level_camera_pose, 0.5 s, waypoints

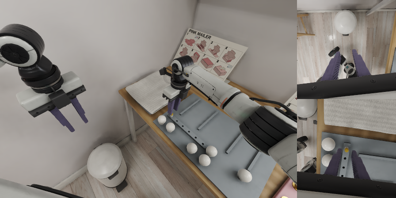R 124 510 408, 0 100 0, 78 0 63, 30. L -236 362 233, 0 100 0, 69 0 72, 36. Base. Camera 585, 0 73 69, 100 0 0
R531627352500600500578500563030 L441590308500600500569500572036 B500500500

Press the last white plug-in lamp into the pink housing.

R531637352499600500578500562030
